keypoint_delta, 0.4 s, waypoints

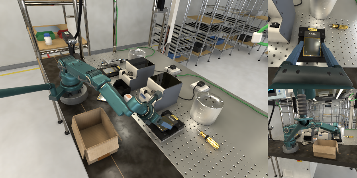R 177 526 472, 63 70 32, 52 -8 -85, 66. Camera 578, 5 60 80, 100 -8 0

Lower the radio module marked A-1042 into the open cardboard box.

R442432491540510435467518430
